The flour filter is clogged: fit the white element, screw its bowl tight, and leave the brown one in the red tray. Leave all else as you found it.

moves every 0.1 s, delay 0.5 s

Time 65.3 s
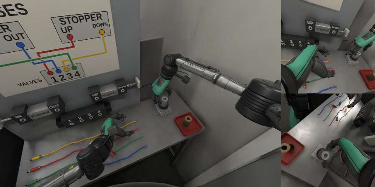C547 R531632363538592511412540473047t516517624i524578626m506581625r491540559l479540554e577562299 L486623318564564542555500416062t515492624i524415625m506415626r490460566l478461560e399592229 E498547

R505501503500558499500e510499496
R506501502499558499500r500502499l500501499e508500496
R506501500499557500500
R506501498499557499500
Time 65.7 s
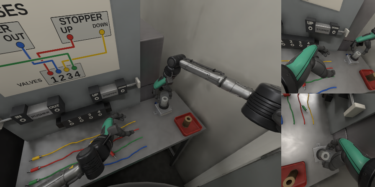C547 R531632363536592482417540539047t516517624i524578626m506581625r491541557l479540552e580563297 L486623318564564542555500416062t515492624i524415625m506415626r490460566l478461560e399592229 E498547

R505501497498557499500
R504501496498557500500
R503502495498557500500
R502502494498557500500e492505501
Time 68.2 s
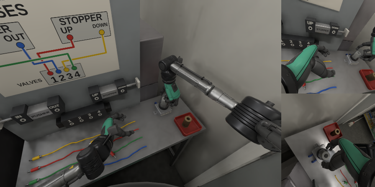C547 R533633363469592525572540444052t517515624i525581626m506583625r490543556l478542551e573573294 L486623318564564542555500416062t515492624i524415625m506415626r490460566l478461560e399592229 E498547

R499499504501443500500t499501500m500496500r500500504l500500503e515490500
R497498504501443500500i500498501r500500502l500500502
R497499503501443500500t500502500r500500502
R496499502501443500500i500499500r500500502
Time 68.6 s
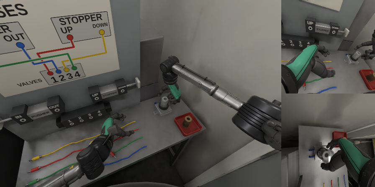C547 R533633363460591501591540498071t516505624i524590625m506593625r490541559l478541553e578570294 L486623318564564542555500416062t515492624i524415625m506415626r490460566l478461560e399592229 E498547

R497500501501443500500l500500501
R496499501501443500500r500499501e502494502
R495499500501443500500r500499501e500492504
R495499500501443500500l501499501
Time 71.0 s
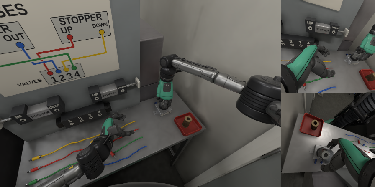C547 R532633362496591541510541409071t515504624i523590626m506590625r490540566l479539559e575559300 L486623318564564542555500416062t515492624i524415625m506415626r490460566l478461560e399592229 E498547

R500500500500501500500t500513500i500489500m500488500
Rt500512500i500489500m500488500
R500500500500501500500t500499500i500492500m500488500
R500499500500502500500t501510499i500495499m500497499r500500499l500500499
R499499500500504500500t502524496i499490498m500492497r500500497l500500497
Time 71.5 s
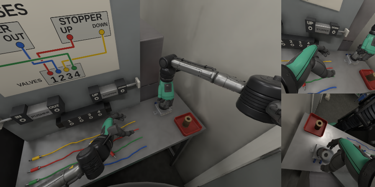C547 R532633362495591540512541409068t515505624i523589625m506589625r490540566l479539559e575559300 L486623318564564542555500416062t515492624i524415625m506415626r490460566l478461560e399592229 E498547

R498500501500513500500t503537492i499486498m499488496l501500497
R497500500500526501500t503534493m499486496r500500497e500500500
R496500500500541501500t503534492i498483498m499483496r500500497l501501498
R496500500500551500500i498482497l500500498
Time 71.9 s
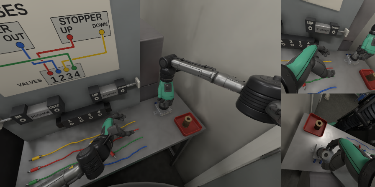C547 R532633362495592540511540409055t515510624i524580626m506579626r490540566l479539559e575559300 L486623318564564542555500416062t515492624i524415625m506415626r490460566l478461560e399592229 E498547

R495500501501556500500r500500497l500500498
R495500502501557500500r500500497l500500498
R496500503501558500500e510502496
R497500504501558500500r500501497l500501498
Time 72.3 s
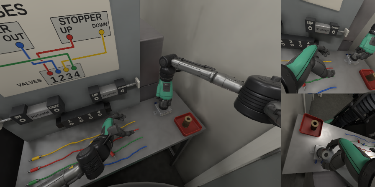C547 R532633362506592539486540409051t515514624i524580625m506581625r490540563l479539556e574560300 L486623318564564542555500416062t515492624i524415625m506415626r490460566l478461560e398592228 E498547

R497500504501557500500
R498500504501557499500
R499499505500557499500r499501499l500501499
R500499505500557499500
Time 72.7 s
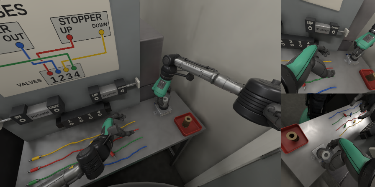C547 R532633363533592522425540447051t515514624i524579625m506580625r491540559l479539554e575562299 L486623318564564542555500416062t515492624i524415625m506415626r490460566l478461560e398592228 E498547

R501500504500557499500e511499496
R501499504500557499500r500501499l500501499
R502500504500557499500
R503500503499558499500
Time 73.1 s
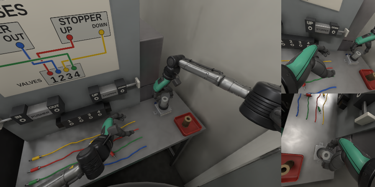C547 R532633363539591490411540521051t515514624i524579625m506580625r491541557l479540552e580563297 L486623318564564542555500416062t515492624i524415625m506415626r490460566l478461560e398592229 E498547

R503500502498558499500
R503500502498558499500e497502500
R503500500498557499500
R504500499498557500500
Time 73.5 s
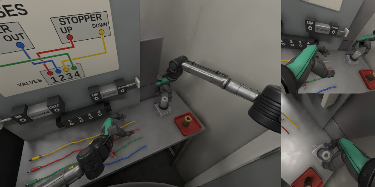C547 R532633363519592465455540580051t515514624i524579625m506580625r490542556l478542551e584564295 L486623318564564542555501416062t515492624i524415625m506415626r490460566l478461560e398592229 E498547

R504500498498557500500
R503500498497557501500e488505503
R502501497497558501500
R501501496498558501500
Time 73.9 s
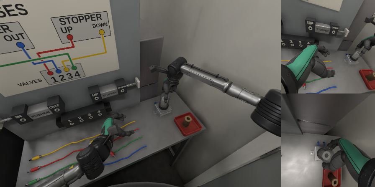C547 R532633364486592463530540587051t514513624i524579625m506580625r490542556l478542551e585566294 L486623318564564542555501416062t515492624i524415625m506415626r490460566l478461560e398592229 E498547

R500501496498557502500
R500501496498556503500
R499501496499549503500t505534492i497484498r500501500e488506501
R499501496499540502500e492503500
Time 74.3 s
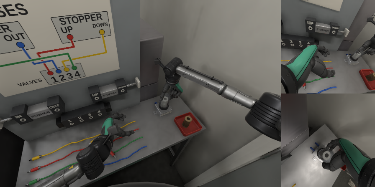C547 R533633363465592482580539545051t514513624i524579625m506580625r490542556l478542551e582568294 L486623318564564542555500416062t515492624i524415625m506415626r490460566l478461560e399592229 E498547

R499501498499523502500
R500501499500508502500
hold
R501501499501500502500
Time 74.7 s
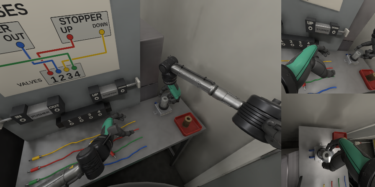C547 R533633363464592517584539463051t514513624i524579625m506580625r490542556l478542551e574572294 L486623318564564542555500416062t515492624i524415625m506415626r490460566l478461560e399592229 E498547

Rt501526495i499487498m501488497
R500501499501499502500t500509499i500496499m500496499
Rt500499500i500501500m500501500
R501500500501498502500t500499500i499501500m500502500
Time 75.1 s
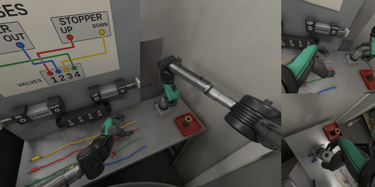C547 R533633363471592525571539441051t516514624i523579625m505580625r490543556l478542551e572572294 L486623318564564542555500416062t515492624i524415625m506415626r490460566l478461560e399592228 E498547

R501500500501496502500t500499500i499502500m500502500
R501500501501486501500t500499500i500503500m500503500
R501500502501474500500t500495500i500506500m500506500r500499501l500499501
R501499503501459500500t498491499i500509500m500509500r500497503
R501499504501448500500t498493500i500506500m500506500r500498506l501498505
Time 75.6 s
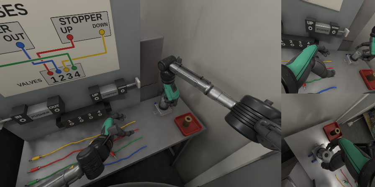C547 R533633363470592525570539441053t516512624i524580625m506580625r490543556l478542551e572573294 L486623318564564542555500416062t515492624i524415625m506415626r490460566l478461560e399592228 E498547

R501499505501444500500t499497500m501503500r500498506l501499503e516490500
R500499505500443500500r500500503l501499506e514489501
R499499504500443500500t500502500r500500502l500499504e513490500
R498499504501443500500r500500502l500499504e512492499
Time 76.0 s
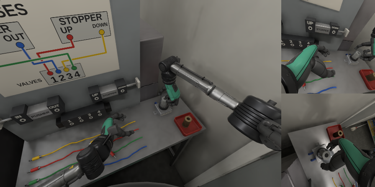C547 R533634363463591517583540462062t517508624i523585625m506585625r490542557l478541551e576572294 L486623318564564542555500416062t515492624i524415625m506415626r490460566l478461560e399592229 E498547

R497499503501443500500l500500502e509493500
R496499503501443500500r500500502
R496499502501443500500r500500502
R496499501501443500500
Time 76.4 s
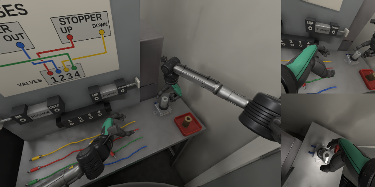C547 R533633363463591484584541535072t515502624i523590625m506589625r490540562l479540556e581568294 L486623318564564542555500416062t515492624i524415625m506415626r490460566l478461560e398592229 E498547

R496499500501443500500e501494503
R495500499501443500500e498494504
R496500498501443500500
R496499497501443500500
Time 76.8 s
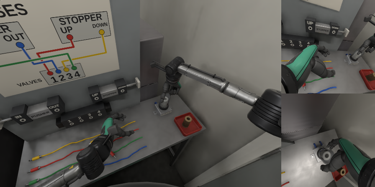C547 R532633364487591461530541586071t515504624i523590625m507589625r490540565l478539559e584565294 L486623318564564542555500416062t515492624i524415625m506415626r490460566l478461560e399592229 E498547

R497499496501443500500
R498500496500443500500
R499500496500443500500
R500500496501443500500e490495506
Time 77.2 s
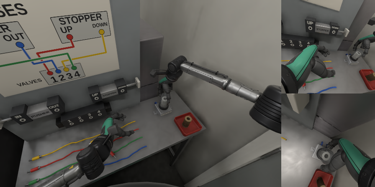C547 R532633364520591464456541580071t515504624i523590625m507589625r490540566l479539559e583563296 L486623318564564542555500416062t515492624i524415625m506415626r490460566l478461560e399592229 E498547

R500500495501442500500
R502499496501442500500
R502500496500443500500
R503500497500443499500
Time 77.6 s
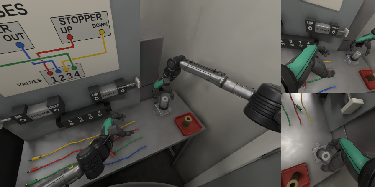C547 R532633363540591490411541521071t515504624i523590625m507589625r490540566l479539559e579563297 L486623318564564542555500416062t515492624i524415625m506415626r490460566l478461560e399592229 E498547

R503500497501443499500e496494504
R504500498501444499500
R505499499500451500500
R504499500499461500500
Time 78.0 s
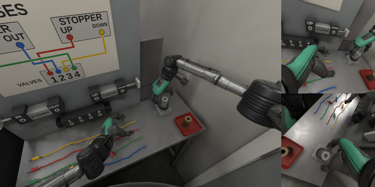C547 R532633363533591524425541448071t515504624i523590625m507589625r490540566l479539559e575562299 L486623318564564542555500416062t515492624i524415625m506415626r490460566l478461560e399592229 E498547

R502500500500477500500
hold
hold
hold
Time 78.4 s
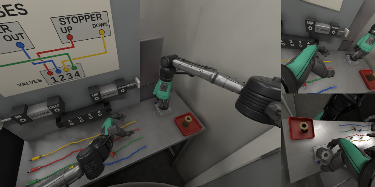C547 R532633362506591541487541410071t515504624i523590625m507589625r490540566l479539559e575560300 L486623318564564542555500416062t515492624i524415625m506415626r490460566l478461560e399592229 E498547

Rt500506500i500494500m500494500
R500500500500501500500t500512500i500488500m500489500
R500499500500502500500t500513500i500487500m500488500
Rt500512500i500488500m500488500
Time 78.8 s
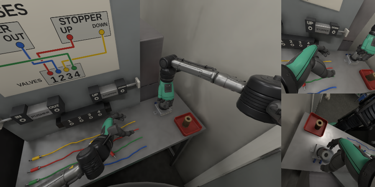C547 R532633362494591540513541410071t515504624i523590625m507589625r490540566l479539559e575559300 L486623318564564542555500416062t515492624i524415625m506415626r490460566l478461560e399592229 E498547

R500499500500501500500t500505500i500497500m500499500
R499500500500503500500t501518498i499492499m499493498r500501498l500500498
R498500501500514500500t503531494i499486498m499488496r500500497
R498500500500527500500t503533493i498483498m499485496l501500497
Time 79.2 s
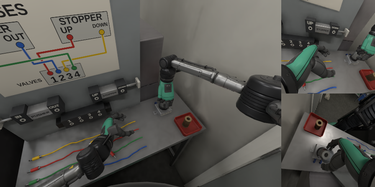C547 R532633362495591540511541409055t515511624i524582625m507581625r490540566l479539559e575559300 L486623318564564542555500416062t515492624i524415625m506415626r490460566l478461560e399592229 E498547

R497500500500541500500t503534492i498481497m500483496r500500497e500501500
R496500501500551500500r500500497l501501498
R496500501501557500500t504533492r500500497l501501498
R496500502501558500500r500500497l500500498
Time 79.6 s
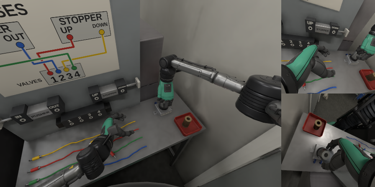C547 R532633362498592540503540408053t515513624i524581625m506580625r490540564l478539558e574560300 L486623318564564542555500416062t515492624i524415625m506415626r490460566l478461560e399592229 E498547

R497500502501558500500l500500498
R498499503501558500500r500501497l500500498e512503496
R498499503501558499500
R499500503500558499500t505533492l500501498
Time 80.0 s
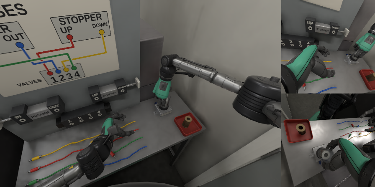C547 R532633363525592531444540427051t514514624i524580625m506580625r490540561l479540555e574561300 L486623318564564542555500416062t515492624i524415625m506415626r490460566l478461560e399592228 E498547

R499500503500558499500
R500500503500558499500r499501499e512499496
R500500503500557499500
R501500503499557499500
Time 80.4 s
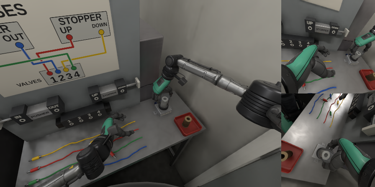C547 R532633363540592502409540493051t514514624i524580625m506580625r491541558l479540553e577563298 L486623318564564542555500416062t515492624i524415625m506415626r490460566l478461560e398592228 E498547

R501499502499558499500t506534492r500501499l500501499
R501500502499558499500
R501500501498558499500
R502500500498558499500e496502501
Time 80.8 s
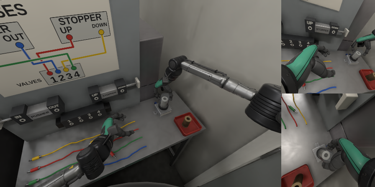C547 R532634364528592472434540564051t514514624i524580625m506579625r490541557l478541552e583563296 L486623318564564542555501416062t515492624i524415625m506415626r490460566l478461560e398592229 E498547

R501500500498558500500
R501500500497558500500
R501500499497558501500
R501500499497556501500e487506503
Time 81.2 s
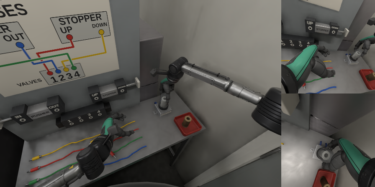C547 R533634364497592460504540592051t514513624i524580625m506579625r490542556l478542551e585565294 L486623318564564542555501416062t515492624i524415625m506415626r490460566l478461560e398592229 E498547

R500501499498549501500
R500501499498541501500
R500501500498533502500
R500501500498526503500
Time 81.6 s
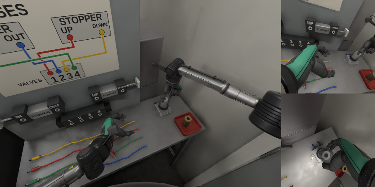C547 R533634364472592473565539565051t513513624i524580625m505579625r490542556l478542551e584567294 L486623318564564542555501416062t515492624i524415625m506415626r490460566l478461560e398592229 E498547

R500501501499520503500
R500501501499516502500t508534492i498482497r500501500
R500501501500510502500
hold
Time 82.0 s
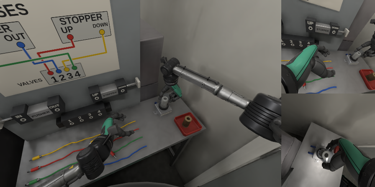C547 R533634363461592498592539506051t514513624i524580625m506579625r490542556l478542551e579570294 L486623318564564542555501416062t515492624i524415625m506415626r490460566l478461560e399592229 E498547

R501500502500501503500
hold
R501500503500502502500
R501501502500513502500e499499501
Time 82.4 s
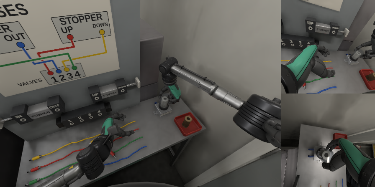C547 R533634363462592507591538485051t515513624i523580625m506579625r490543556l478542551e577571294 L486623318564564542555501416062t515492624i524415625m506415626r490460566l478461560e399592229 E498547

R500501501501522503500
R501501501501517502500
R501501502500507502500
Rt504534492
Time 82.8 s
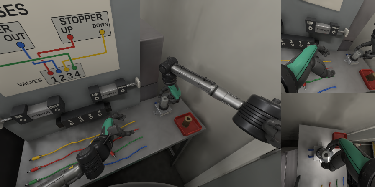C547 R533634363462592507591539483051t516513624i523580625m506579625r490543556l478542551e576571294 L486623318564564542555500416062t515492624i524415625m506415626r490460566l478461560e399592229 E498547

hold
R501500502501502502500
R501500501501513502500
R501501500501522502500
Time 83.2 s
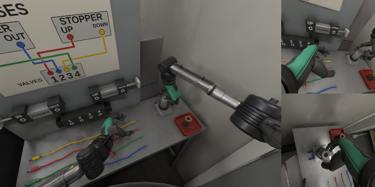C547 R533634362465592515585538464051t516513624i523580625m506579625r490543556l478542551e575571295 L486623318564564542555500416062t515492624i524415625m506415626r490460566l478461560e399592229 E498547

R501501500501517502500
R501501501501507502500
hold
hold
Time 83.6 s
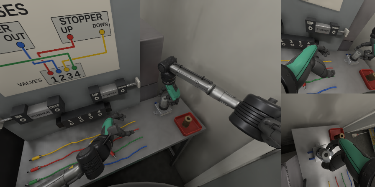C547 R533633362466592518582538458051t515513624i523580625m506579625r490543556l478542551e574572295 L486623318564564542555500416062t515492624i524415625m506415626r490460566l478461560e399592229 E498547

R502500502t502518498i499491499m500492498
Rt500501500i500500501m500499500
R502500501501499502500t500499500i500501500m500501500
R502500501501496502500t500499500i500501500m500502500
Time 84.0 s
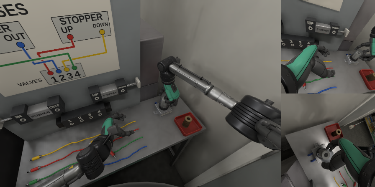C547 R533633362469592523575538446051t515513624i523580625m506579625r490543556l478542551e573572295 L486623318564564542555500416062t515492624i524415625m506415626r490460566l478461560e399592229 E498547

R502500502501486502500t501499500i500502500m500503500
R502500503501474501500t501498500i500502500m500503500
R502499504501460500500t500492500i500508500m501509500r500499504l500498503e513492500
R501498504501450500500t499491500e515490500
R500498504501446500500t499495500i500505500r500498507l501498506e515490500
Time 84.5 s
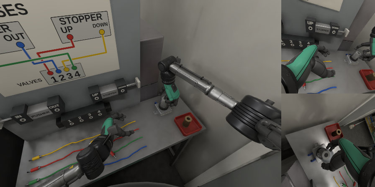C547 R533633362467592522575540447056t515510624i523582626m505580625r490543556l478542551e573572294 L486623318564564542555500416062t515492624i524415625m506415626r490460566l478461560e399592229 E498547

R499499504501445500500l500500504e514491499
R499500504501444500500t500501500r500500503l500500502e513492499
R498500504500444500500t500501500r500500502l500500502e510493499
R497499504500444500500r500500502e508493500
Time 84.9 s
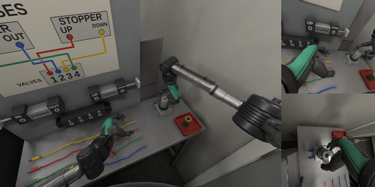C547 R533633363460592507590540485066t516506625i523587626m506586625r490542558l478541552e576571294 L486623318564564542555500416062t515492624i524415625m506415626r490460566l478461560e399592229 E498547

R496499503501445500500e506494500
R496499501501445500500l500500501e505495500
R496499500501446500500r500499501e502495502
R496500500501452500500
